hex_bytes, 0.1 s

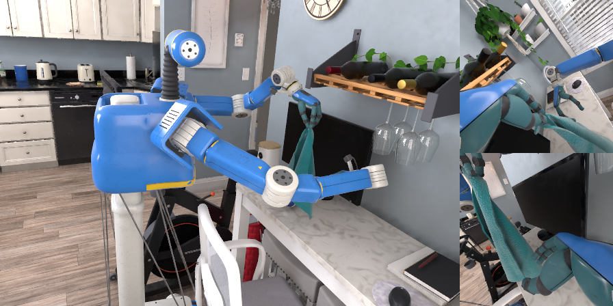R 378 524 1137, -77 56 31, 46 14 88, 42, tips 15 18 124, 21 75 125, 4 75 125. L 329 325 1237, 20 97 -16, -77 26 59, 0, tips 17 -38 125, 21 -51 126, 3 -47 125. Base. Camera 1654, 2 35 94, 100 -6 0

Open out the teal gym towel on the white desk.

7F682A87F8507F57C8A4F8008008008008008008007F0800800800800800800800FFF800800800800800800800800800800800800
